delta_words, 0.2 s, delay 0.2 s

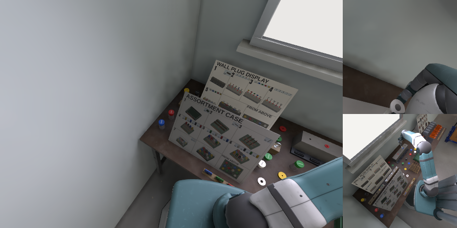R 842 590 261, -7 99 -16, 86 14 50, 4, tips 16 32 125, 16 57 126, 6 45 65. Base. Camera 789, 0 82 58, 100 0 0

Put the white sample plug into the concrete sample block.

R right 80 up 1 near 58 tipaway 12 cw 22 tipright 5 close 4t501507498i501493498m500500500 B500500500
